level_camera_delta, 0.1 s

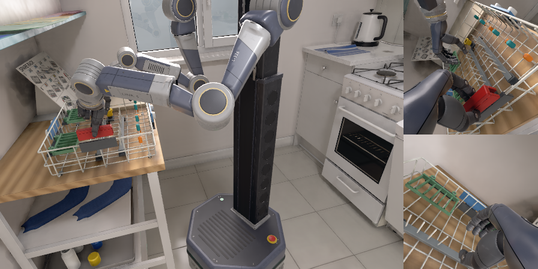R -425 378 874, -16 99 -5, -95 -17 -27, 36, tips 15 21 124, 21 72 125, 4 72 125, -12 73 122, -27 75 110. L -355 356 679, -31 95 -4, 27 5 -96, 15, tips 15 -31 124, 24 -60 126, 7 -61 125, -10 -43 56, -22 -41 51. Base. Camera 1328, -3 50 87, 100 6 0

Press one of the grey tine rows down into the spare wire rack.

R500500500500500500501t500500500m500500501r500500500l500500500 L503507498500500500485t504479492i498513495m499508497r500500500l501500500 B500500500
